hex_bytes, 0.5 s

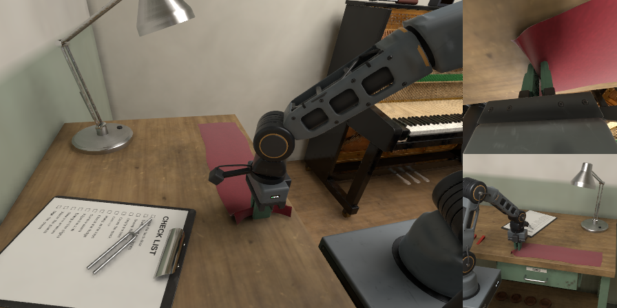R 89 398 383, 0 100 1, -23 -1 97, 8. Camera 412, 4 55 83, 100 -6 0

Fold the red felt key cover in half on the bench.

8068067EC800800800F82
